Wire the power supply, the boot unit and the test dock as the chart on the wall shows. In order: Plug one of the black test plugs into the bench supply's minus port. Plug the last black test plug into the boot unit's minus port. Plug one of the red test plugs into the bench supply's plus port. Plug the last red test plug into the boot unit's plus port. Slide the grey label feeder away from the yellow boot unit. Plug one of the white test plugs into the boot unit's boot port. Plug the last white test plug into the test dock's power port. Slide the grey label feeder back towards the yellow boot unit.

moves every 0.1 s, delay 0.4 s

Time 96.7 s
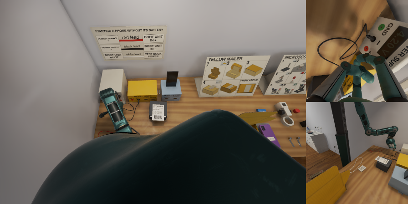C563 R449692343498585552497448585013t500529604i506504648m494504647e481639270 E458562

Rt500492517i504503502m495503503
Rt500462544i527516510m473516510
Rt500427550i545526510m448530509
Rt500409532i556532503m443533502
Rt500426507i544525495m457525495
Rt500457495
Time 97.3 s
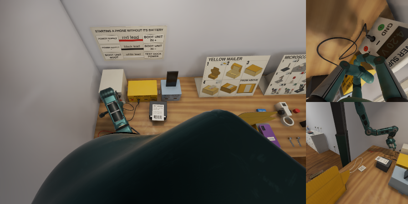C563 R449692343498585552497448585012t500527608i507504648m493504648e481639270 E458562

Rt500481495
Rt500492498
hold
hold
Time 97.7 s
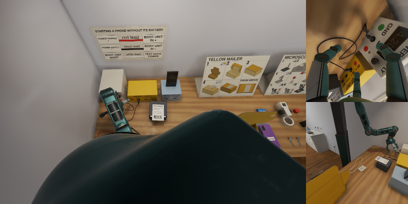C563 R449692343498585552497448585124t500435658i562536657m436537656e481639270 E458562

R501496496502506500500t500507500i497499500m502499500
R501493492503512500500t500513500i493496500m507496500
R502493485504516500500i490494500m510494500
R504493480504517499500t500509500i490494500m510494500
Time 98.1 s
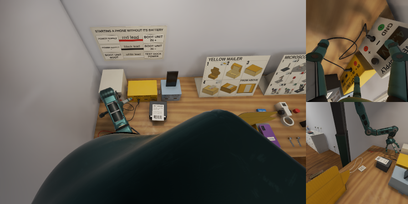C563 R449692343498585552497448585148t500415653i572542652m427542653e481639270 E458562

R505495479504518499500t500506500i490494500m510495500
R505497479504518499500t500505500i490494500m510494500
R506500478504518499500t500505500i490494500m510494500
R506501478503518498500t500506500i490494500m510494500
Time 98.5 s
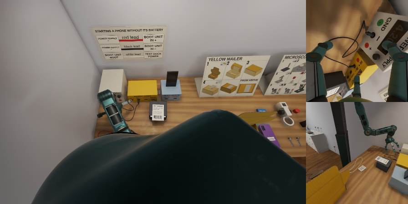C563 R450690340506583555510444583134t500426653i565538653m434538653e482641266 E458562

R506502479503518498500t500507500i490494500m510494500
R505503479503518499500t500508500i490494500m510494500
R506504479502518499500t500508500i490494498m510494499
R507503480501518499500t500509500i490494493m510494494
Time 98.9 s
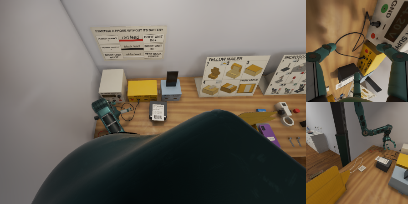C563 R453688330523579556531439573110t500434653i553531653m446531653e484643258 E458562

R507503480501518499500t500509499i490494488m510494489
R507504480501518499500t500509499i489494486m511494485
R506505479500518499500t500511494i490494491m510494490
R506505479500518499500t500512490i491495496m509495495
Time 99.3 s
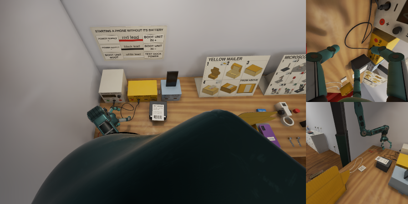C562 R456689321540576551548436560085t500443653i541524652m458524653e485644254 E458562

R506505479500518500500t500511487i492495498m509495498
R507505480500518501500t500512489i495497499m505497499
R507505480499518501500t500510494i495497500m505497500
R507506480499518501500t500508498i496498500m504498500
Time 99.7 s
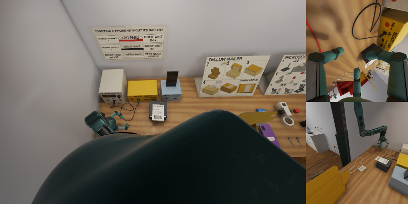C563 R459691311554575538561434544056t500455651i527516638m472516638e486645251 E458562

R507507480500518501500t500505499
R508507481500517502500t500505500
R508507481500517503500t500506500
R508507481499518503500t500503499i497498498m503498498
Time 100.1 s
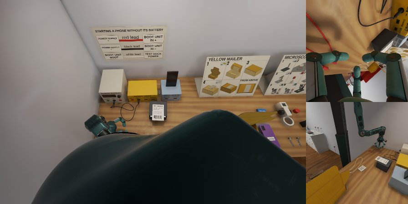C563 R463693302562576522571435525033t500471637i519511636m480511637e488645249 E458562

R507508481500518503500t500501500i499500500m501500500
R507508482500518503500t500501499i498499499m502499499
R507508484500518503500t500504498i495497497m505497497
R506508486501517503500t500502501i501501501m499501501
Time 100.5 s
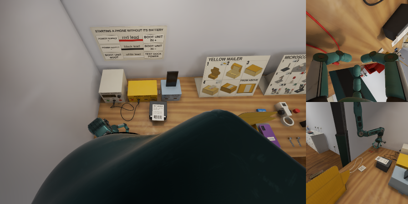C563 R466696292563577505577437505024t500478637i517510636m483510636e492646246 E458562

R504507491501514502500t500501501
R503506495500510501500t500499501
R501504498500505501500
hold
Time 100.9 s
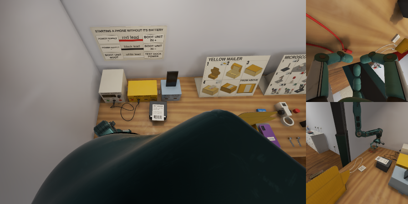C563 R469700284558580487579440484018t500481635i514508635m486508635e496646242 E458562

hold
R500500500500500500500
Rt500504506
Rt500506507
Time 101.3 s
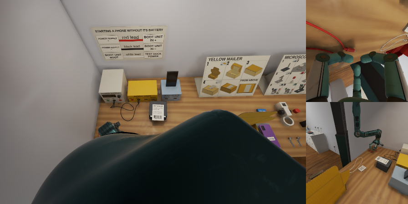C563 R470703281554582479576442471021t500481636i516509636m484509637e498646240 E458562

Rt500511502
Rt500518490
Rt500518490
Rt500517488
Rt500516487
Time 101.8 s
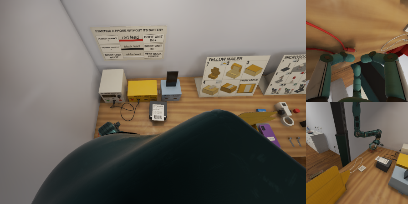C563 R470703281553582479576443471018t500485642i516509637m484509637e498646240 E458562

Rt500515486
Rt500513486
Rt500512487
Rt500510488
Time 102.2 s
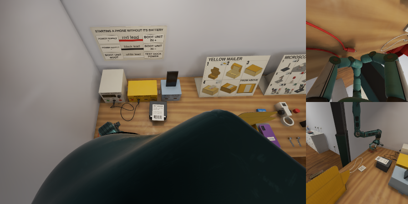C563 R470703281553582479576443471014t500507629i516509637m484509637e498646240 E458562

hold
hold
R499507501500501501500
R498515501501501501500
